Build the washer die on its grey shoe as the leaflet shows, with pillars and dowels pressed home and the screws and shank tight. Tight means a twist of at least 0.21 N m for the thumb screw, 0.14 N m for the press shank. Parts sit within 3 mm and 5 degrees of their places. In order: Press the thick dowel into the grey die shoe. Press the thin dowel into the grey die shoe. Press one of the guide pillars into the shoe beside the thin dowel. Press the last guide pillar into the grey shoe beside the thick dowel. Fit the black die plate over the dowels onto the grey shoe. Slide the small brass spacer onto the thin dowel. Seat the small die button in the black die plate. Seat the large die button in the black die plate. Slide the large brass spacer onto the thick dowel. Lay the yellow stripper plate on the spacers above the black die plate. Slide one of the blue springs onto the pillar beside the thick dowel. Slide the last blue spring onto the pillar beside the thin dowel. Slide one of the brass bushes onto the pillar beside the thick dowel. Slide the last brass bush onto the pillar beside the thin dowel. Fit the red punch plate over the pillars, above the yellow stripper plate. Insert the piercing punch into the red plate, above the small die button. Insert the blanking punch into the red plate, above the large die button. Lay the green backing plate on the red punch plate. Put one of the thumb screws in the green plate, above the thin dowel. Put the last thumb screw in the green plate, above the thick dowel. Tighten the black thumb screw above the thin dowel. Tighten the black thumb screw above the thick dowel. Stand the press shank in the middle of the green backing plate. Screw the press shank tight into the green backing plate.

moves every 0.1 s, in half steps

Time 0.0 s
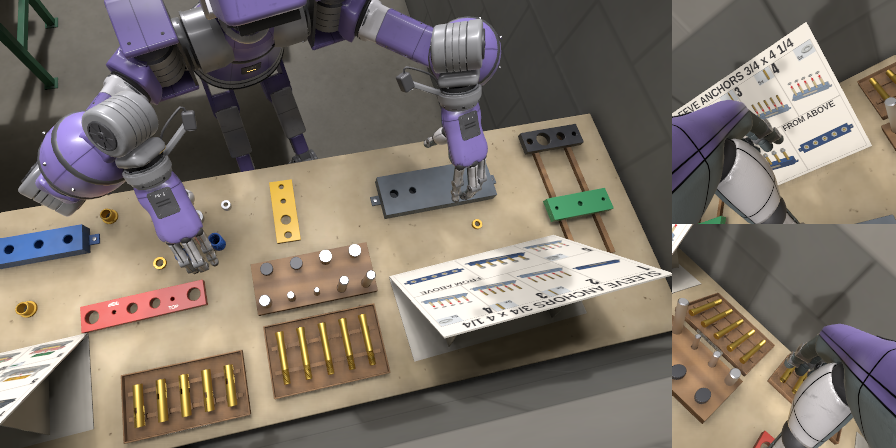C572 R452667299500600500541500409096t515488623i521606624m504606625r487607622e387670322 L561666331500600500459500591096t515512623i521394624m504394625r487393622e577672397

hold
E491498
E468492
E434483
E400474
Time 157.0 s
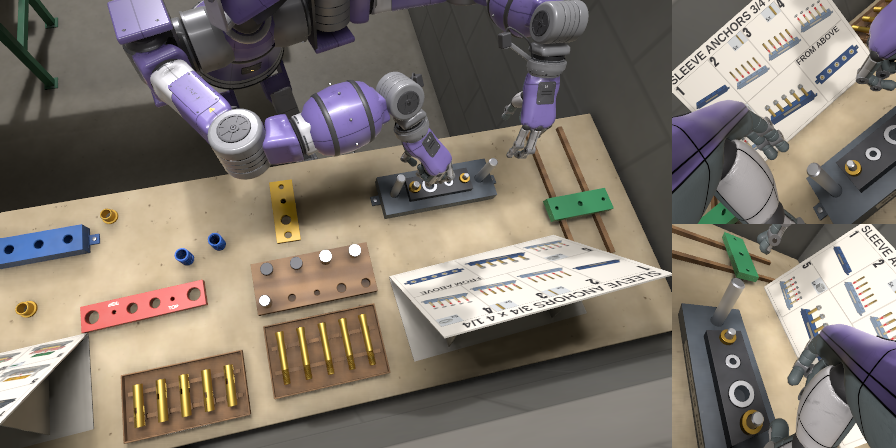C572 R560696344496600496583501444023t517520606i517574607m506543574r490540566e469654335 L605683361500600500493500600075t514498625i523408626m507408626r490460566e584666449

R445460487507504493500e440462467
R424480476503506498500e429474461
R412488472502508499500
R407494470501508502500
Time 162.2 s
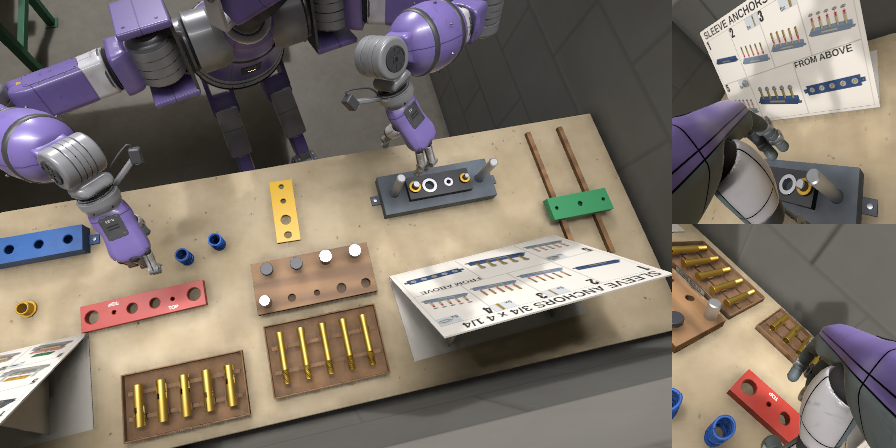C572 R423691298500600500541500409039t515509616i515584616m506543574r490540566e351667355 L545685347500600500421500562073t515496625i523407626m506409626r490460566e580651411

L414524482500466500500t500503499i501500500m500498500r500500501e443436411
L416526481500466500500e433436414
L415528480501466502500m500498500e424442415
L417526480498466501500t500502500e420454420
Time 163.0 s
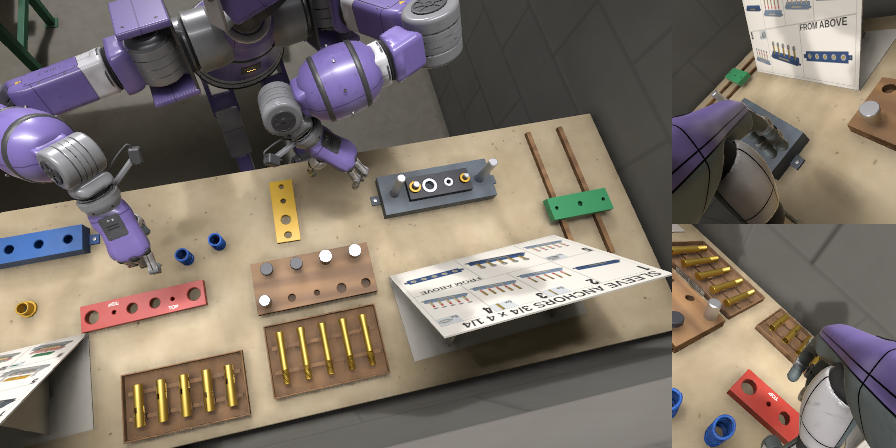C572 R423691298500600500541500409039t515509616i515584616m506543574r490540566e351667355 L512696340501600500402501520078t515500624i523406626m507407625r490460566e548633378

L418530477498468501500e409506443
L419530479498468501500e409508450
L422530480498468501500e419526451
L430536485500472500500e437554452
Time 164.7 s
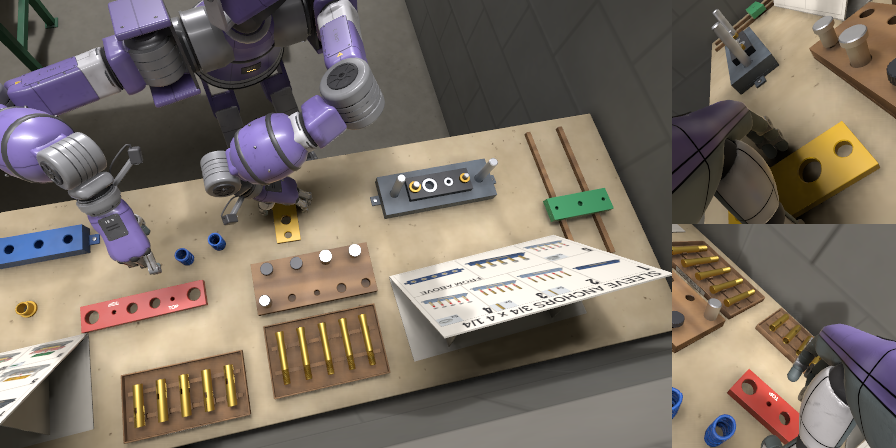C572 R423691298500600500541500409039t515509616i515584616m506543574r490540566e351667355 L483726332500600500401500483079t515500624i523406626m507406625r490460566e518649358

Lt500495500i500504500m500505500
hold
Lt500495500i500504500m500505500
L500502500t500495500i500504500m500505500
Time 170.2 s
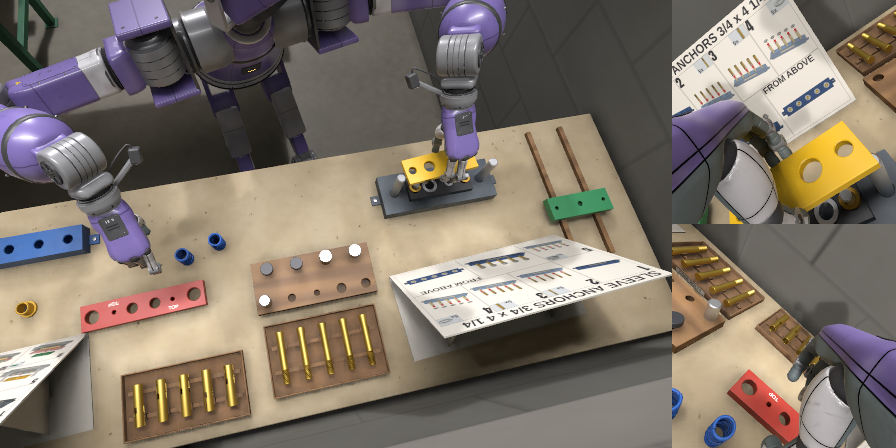C572 R423691298500600500541500409039t515509616i515584616m506543574r490540566e351667355 L570688346501600499474502596051t515486624i524420625m506420625r489457556e585660440

L539524507499512498500
L517536504
L506544501500502500500
L500548500
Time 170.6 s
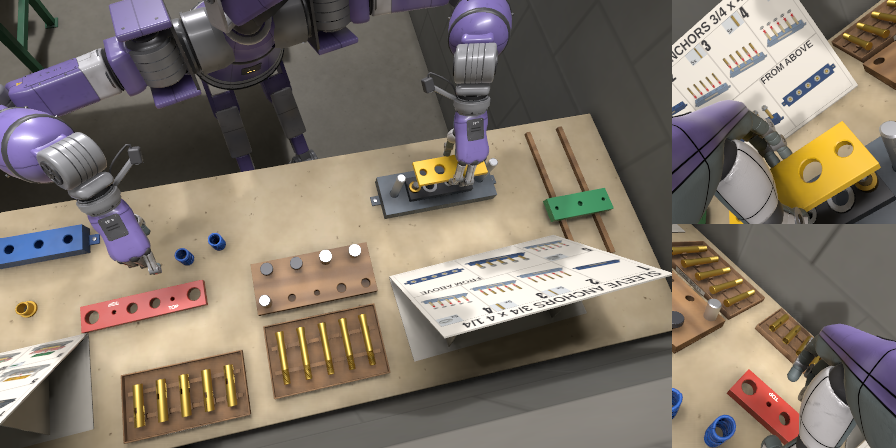C572 R423691298500600500541500409039t515509616i515584616m506543574r490540566e351668355 L576696347502600498479502598051t515486624i524420625m506420625r489457556e585663444

L498542501
L497534502
L496526500
L497522499
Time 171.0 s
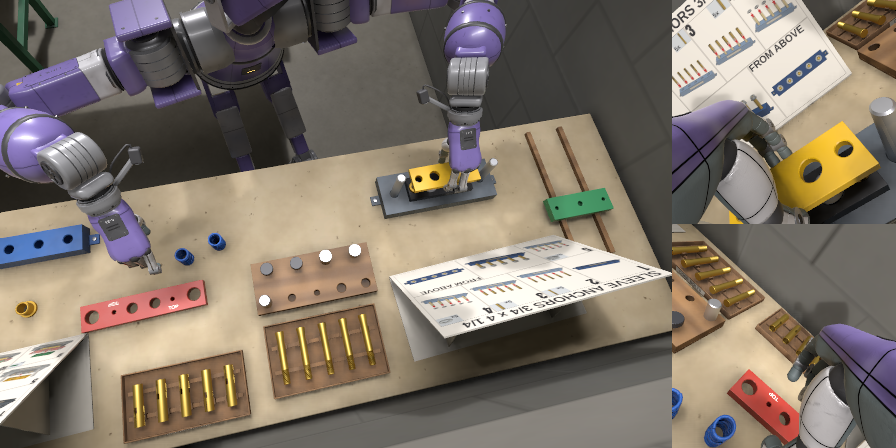C572 R423691298500600500541500409039t515509616i515584616m506543574r490540566e351668355 L575704347502600498479502598051t515486624i524420625m506420625r489457556e585665445

L500520500
hold
hold
hold
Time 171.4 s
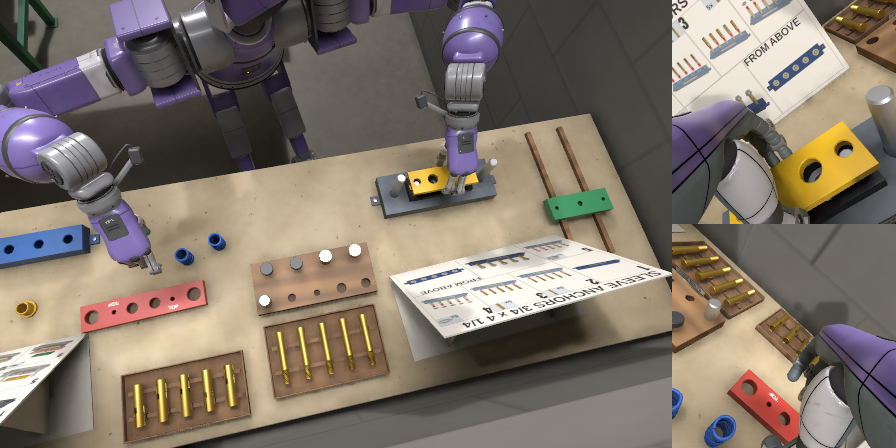C572 R423691298500600500541500409039t515509616i515584616m506543574r490540566e351668355 L576707347502600498479502598051t515486624i524420625m506420625r489457556e585666445

hold
L500498500
L501498502501500502500
L503500501
L502500499503502501500
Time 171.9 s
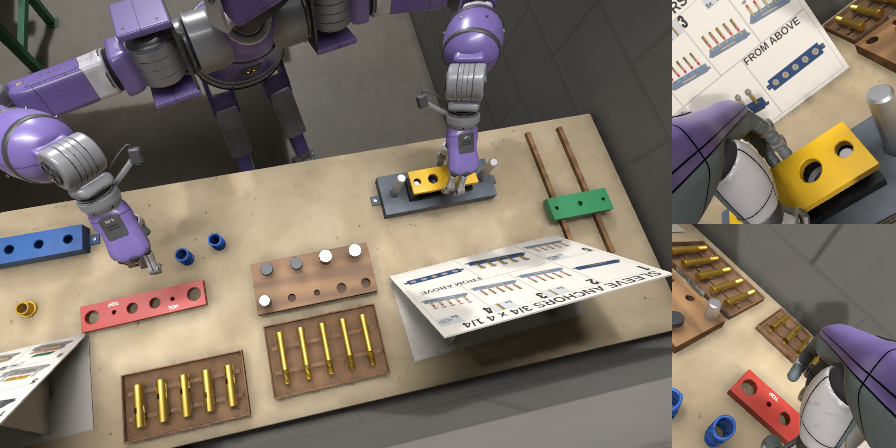C572 R423691298500600500541500409039t515509616i515584616m506543574r490540566e351668355 L576707347501600499479501598051t515486624i524420625m506420625r489457556e585666445

L499502498
L497504499500500500500
L498504501
L500504500
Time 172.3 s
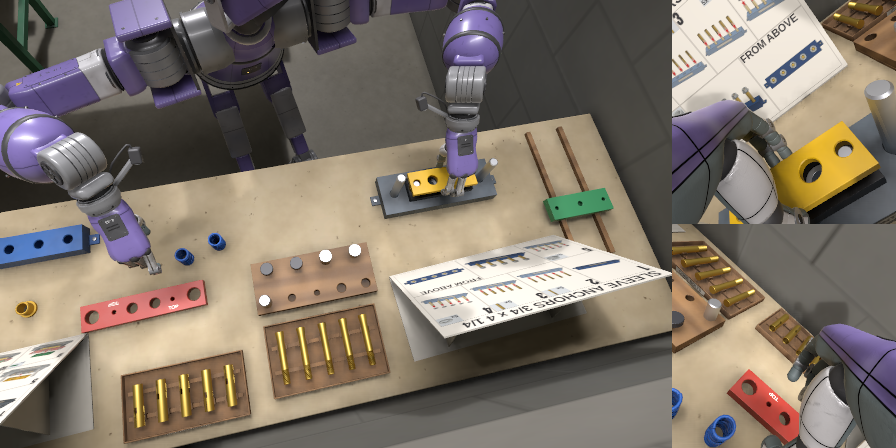C572 R423691298500600500541500409039t515509616i515584616m506543574r490540566e351668355 L576709347501600499480501598051t515486624i524420625m506420625r489457556e585666445

L500502500
Lt501485498i500510499m500509499
L499506503t500491498i500507499m500507499
Lt499510503i501498501m500498502r501503510
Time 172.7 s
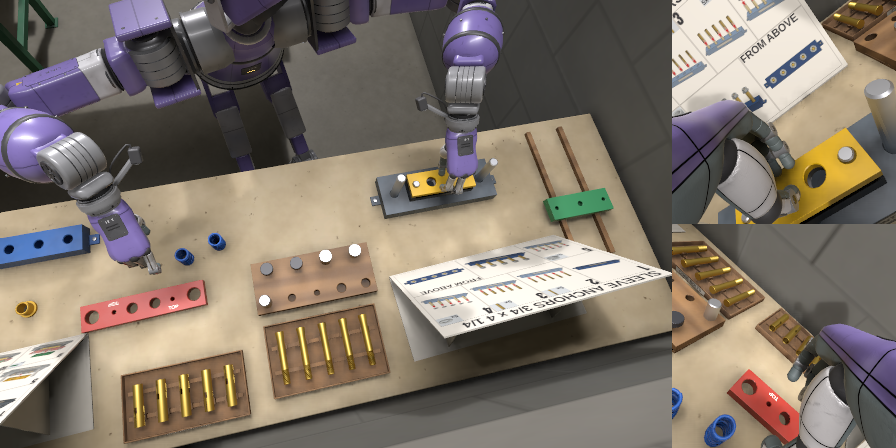C572 R423691298500600500541500409039t515509616i515584616m506543574r490540566e351668355 L576709347501600499480501598015t516464621i523434624m506434623r489457556e585666445

L500502500t499507503i501501501m500501502
Lt499504503
Lm500504501r500500503
Lt500496500i500504500m500504500
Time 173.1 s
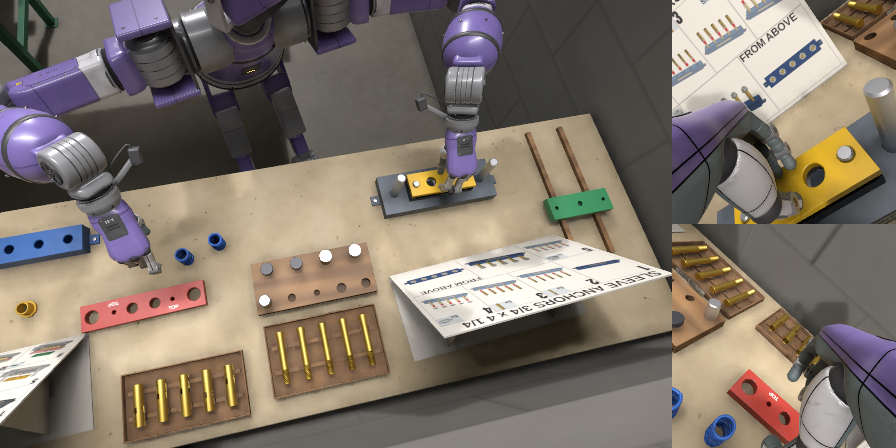C572 R423691298500600500541500409039t515509616i515584616m506543574r490540566e351668355 L576709347501600499480501598021t515471624i524434625m506434625r490460566e585666445

Lt500495500m500505500
Lt500495500i500504501m500505500
Lt500496500i500504500m500505500
Lt500495500i500505500m500505500
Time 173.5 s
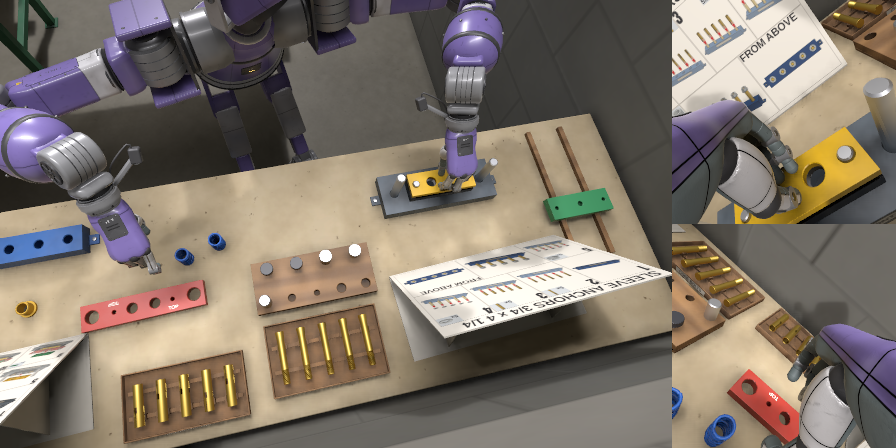C572 R423691298500600500541500409039t515509616i515584616m506543574r490540566e351668355 L576709347501600499480501598013t515466625i524438626m506440625r490460566e585666445

Lt500495500i500506500m500505500
Lt500495500i500505500m500505500
Lt500494500i499506500m500505500
Rt500499501i501502502m500500502 Lt500496499m500501499
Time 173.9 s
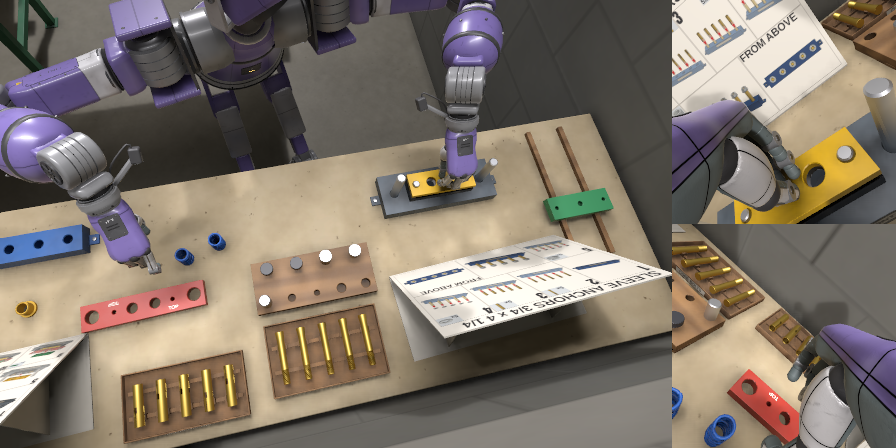C572 R423691298500600500541500409039t515509616i515584616m506543574r490540566e351668355 L576709347501600499480501598000t515461625i524446626m506447626r490460566e585666445

Rt501493505i502508506m499503517 Lt501490497i499505499m500505498r500499498
Rt500486508i504516508m498522540 Lt501484494i498508497m500508497r500500497
Rt495483506i507514506m499544544 Lt502482492i498509496m499509496r500500497
Rt499487502i506510501m501553530 Lm499508496r500500497
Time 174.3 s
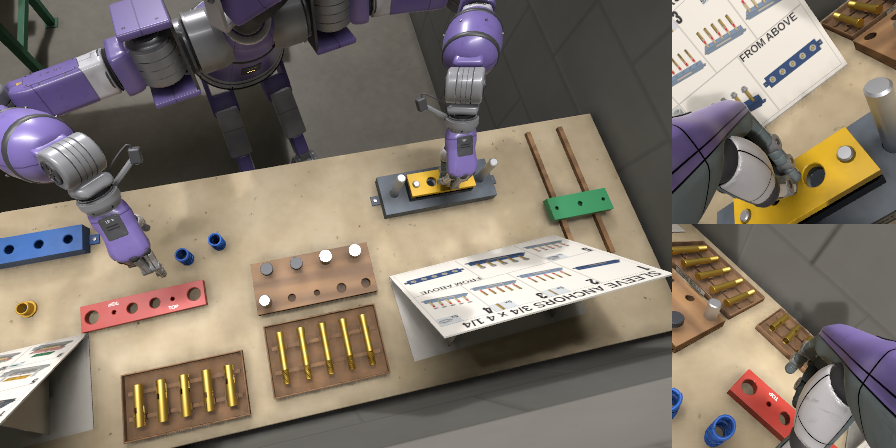C572 R423691298500600500541500409072t514495624i519601625m504564615r490540566e351668355 L576710347501600499480501598000t516456624i523449625m506450625r490460564e585666445

Rt502494500i504504499m502538511 Lr500500497
Rt503497499m501522501 Lr500500497
Ri501504499 Lr500500497
Lr500499497
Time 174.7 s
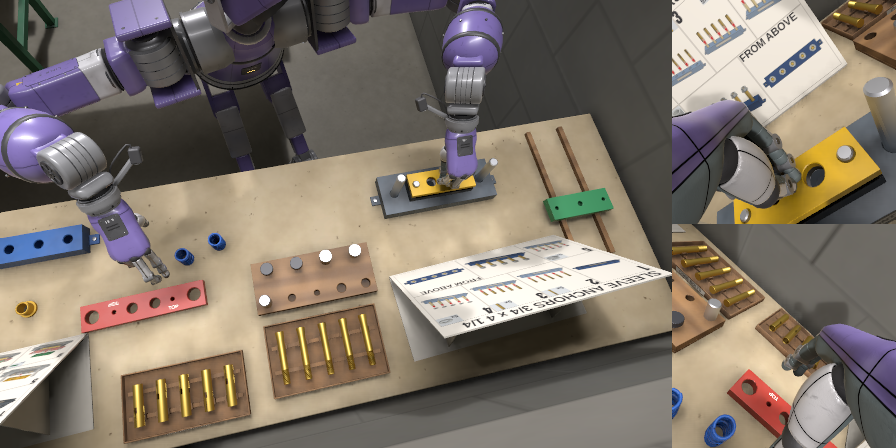C572 R423691298500600500541500409096t515489623i523602626m506605626r490540566e351668355 L576710347501600499480501598000t516455623i524449625m506450624r490460560e585666445

Lr500499497
R501504502500498500500t499503502i500498501m500496500 L500496500t501486494r500500499
R505514504500494500500i500498501 L500484500t501493497i499503498m500502498r500501502
R510526508500490500500t500510502i500496501 L502466499t500503500i500497500m500496500r500501506
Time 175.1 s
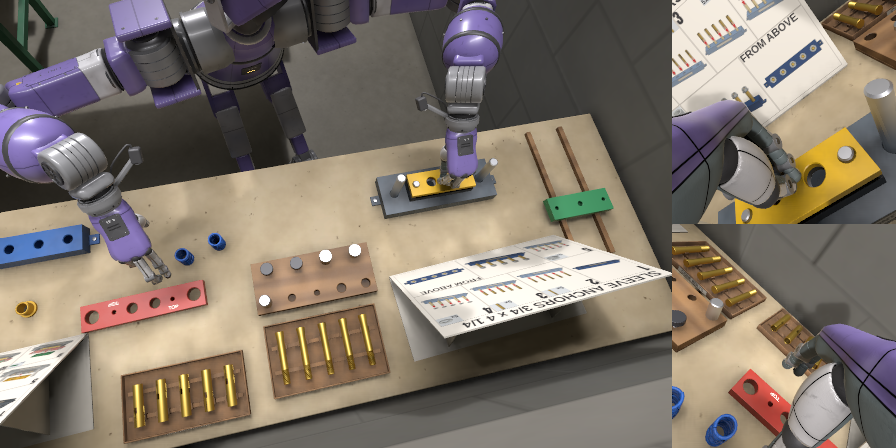C572 R424692298500600500543500410096t515490623i523603625m506603625r490540566e351668356 L576708347501600499480501598000t516456623i524449625m506450624r490459558e585666445

R513542513500484500500t500512501i500491500m500493500 L502446499t500513501i501490501m500488501r500500507
R517554516500480500500t500511501i501491500m500488500 L501434502t499508501i500495500m500494501r500500506
R514558515500478500500t500507500i501494499m500488500 L499432503500502500500t499510501i500492500m500492501e499476494
R512556512500482500500i500492499m500488500 L504436502500504500500t500504500i499497500m500497500
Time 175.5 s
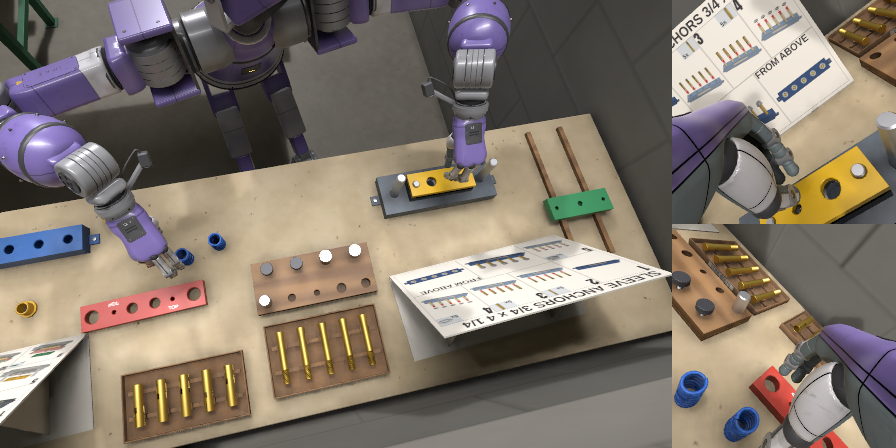C572 R427702301499600500554500416073t515504626i524592626m506591625r490540566e350669358 L576696347501600499480501598010t515466624i524441625m506441625r490460566e585663444

R509546506500488500500t500502498i500490499m500490500 L510444505500508500500t500508500i500492500m500492500
R505538504500494500500t500508499i500491500m500495500 L519454512501514502500t500503500i500497500m500497500
R504534502t500503500m500497500 L531466516500522500500t500507500i500493500m500493500
R501534502t500504500 L540478520502526499500t500504500i500497500m500497500
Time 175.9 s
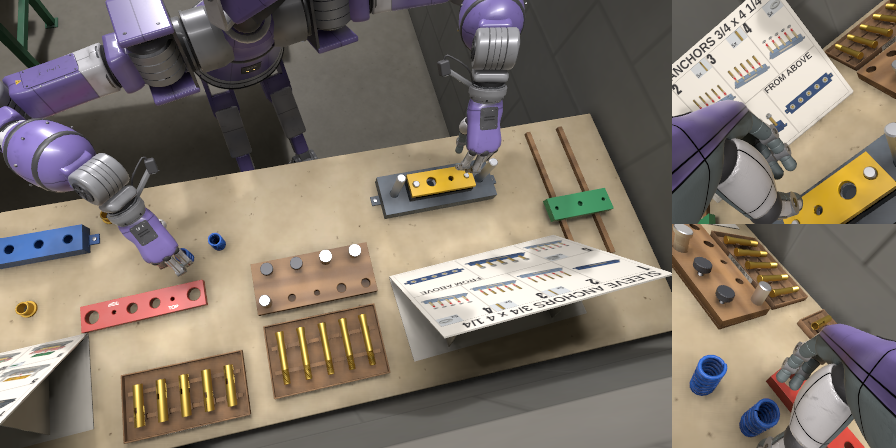C572 R428709302499600500559500419059t515509624i524582625m506583625r490540566e349669359 L579687349500600499488501599022t515471624i524435625m506435625r490460566e584661444

R503534501i500499500m500498500 L547490523502530499500t500508500i500492500m500492500
R503532501t500507500i500497500m500497500r500500498 L551494525501534502500t500503500i500497500m500497500
R503530501500498500500t500502500i500501500m501500500r500501500 L552496527501534502500t500507500i500493500m500493500
R501522502i500501500r500500501 L550494528500534500500t500503500i500497500m500497500
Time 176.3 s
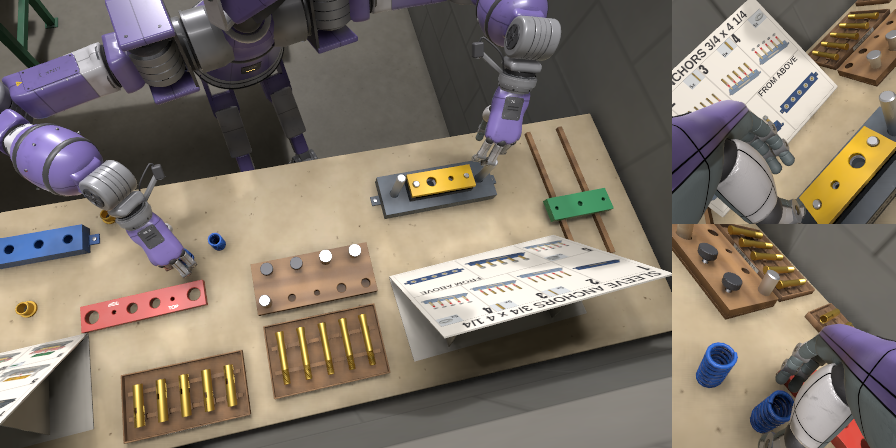C572 R428716302499600500559500419052t515513624i524580626m506580626r490540565e349670360 L588685353500600500510500600035t515478624i524428625m506428625r490460566e584662446

Rm500501500r500500501 L548494529500534500500t500508500i500492500m500492500
L546496526500532500500t500503500i500497500m500497500
R500500500 L542496523500530500500t500506500i500495500m500495500
L535496519502526499500t500503500m500498500
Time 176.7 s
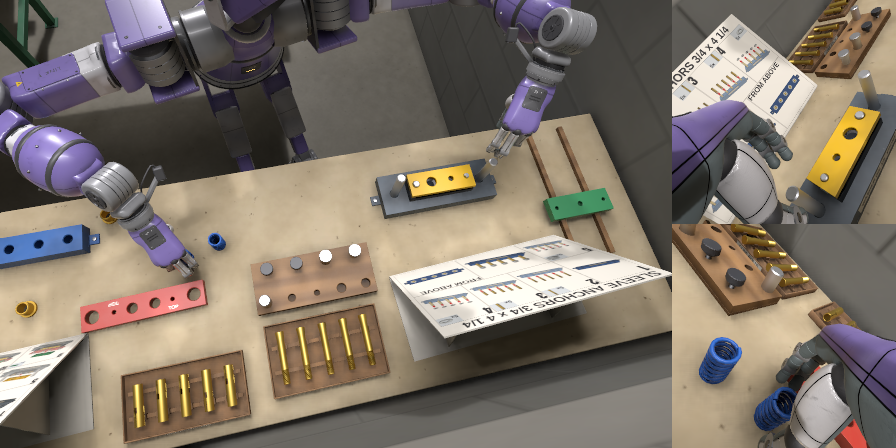C572 R428718302499600500559500419054t515512624i524581626m506581625r490540566e349670360 L599683360499600499535501594049t515485624i524421625m506421625r490460566e585662444

L527496514502518499500t500503500i500497500m500497500
L517496508502512499500
Lm500499500
L501500502
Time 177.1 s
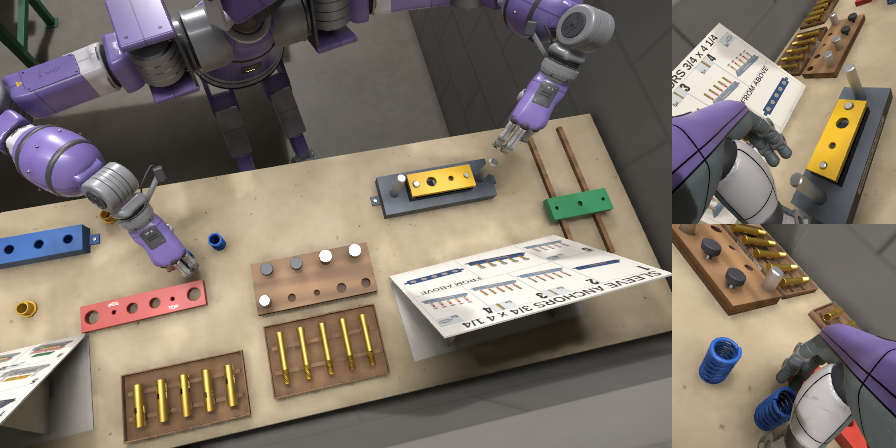C572 R428719302499600500559500419054t515512624i524581626m506581625r490540566e349670360 L603683362500600500544500590054t515488624i524418625m506418625r490460566e585661442

hold
hold
Rt500505500i500496500m500495500
Ri500495500
Rt500505500i500495500m500495500
